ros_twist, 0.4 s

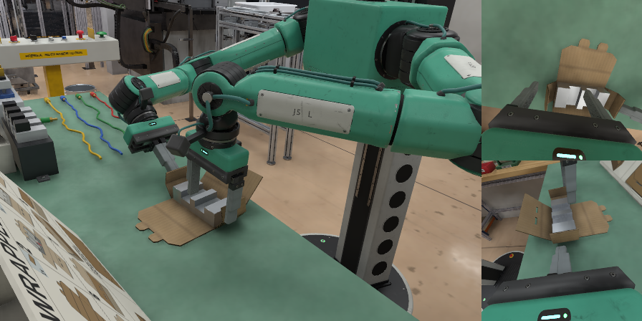R 622 160 37, -32 74 -59, 92 40 0, 0. L 589 341 58, 4 -8 -100, 39 -91 9, 93. Camera 759 894 416, -34 -84 -43, -93 35 5

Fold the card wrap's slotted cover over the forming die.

right_twist: {linear: {x: -0.011, y: 0.024, z: 0.000}, angular: {x: 0.00, y: 0.00, z: 0.00}}
right_gripper: {position: 0.000}
left_twist: {linear: {x: 0.001, y: -0.022, z: -0.008}, angular: {x: 0.00, y: 0.00, z: 0.00}}
left_gripper: {position: 0.089}
